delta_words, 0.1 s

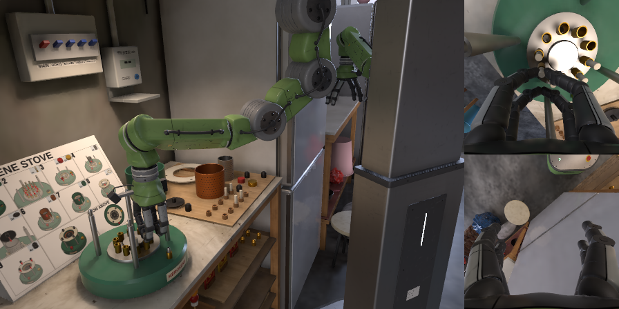R 473 271 1446, 0 100 0, -91 0 -41, 126, tips 18 -74 147, 18 74 147, -18 74 147, -18 -74 147. L -216 448 722, -2 100 0, -57 -1 82, 3, tips 18 9 146, 18 -10 146, -18 -5 145, -18 5 145. Base. Camera 542, -1 33 95, 100 4 0

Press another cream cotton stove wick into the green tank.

R left 1 tipaway 0 L right 2 down 10 tipright 1 close 3t500476486i500534479m500529480r500471480 B500500500
